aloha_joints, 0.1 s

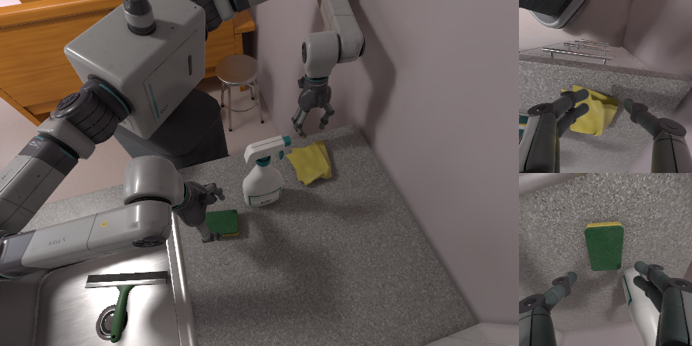R joints 126 85 -95 121 -79 84 94, 474 -298 1002, 25 21 -95, -56 83 4, 81, tips 0 -50 145, 12 49 147, -12 48 147. L joints 127 38 -105 98 -76 75 107, 573 78 978, 17 -14 -97, 65 76 0, 47, tips 0 33 145, 12 -31 147, -12 -31 147. Torso joints 162. Camera 663 -423 1602, -23 41 -88, 88 47 -1
[2.212, 0.666, -1.827, 1.706, -1.330, 1.312, 1.864, 0.38, 0.000, 0.033, 0.145, 0.012, -0.031, 0.147, -0.012, -0.031, 0.147, 2.193, 1.481, -1.661, 2.117, -1.372, 1.468, 1.643, 0.64, 0.000, -0.050, 0.145, 0.012, 0.049, 0.147, -0.012, 0.048, 0.147, 0.162]

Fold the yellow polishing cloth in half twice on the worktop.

[2.199, 0.524, -1.837, 1.498, -1.253, 1.459, 1.767, 0.36, 0.000, 0.032, 0.145, 0.012, -0.031, 0.147, -0.012, -0.031, 0.147, 2.192, 1.481, -1.661, 2.116, -1.371, 1.467, 1.642, 0.65, 0.000, -0.050, 0.145, 0.012, 0.049, 0.147, -0.012, 0.049, 0.147, 0.162]
